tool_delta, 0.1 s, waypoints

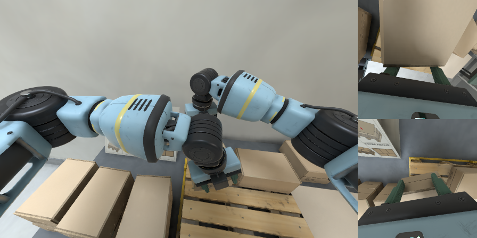R 80 354 389, 0 100 2, 99 -1 14, 70. L 118 368 180, 34 94 5, 93 -35 14, 71. Base. Camera 616, 0 60 80, 100 0 0

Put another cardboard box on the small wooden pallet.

R490497497500498499501 L513501497500501503499 B497509503
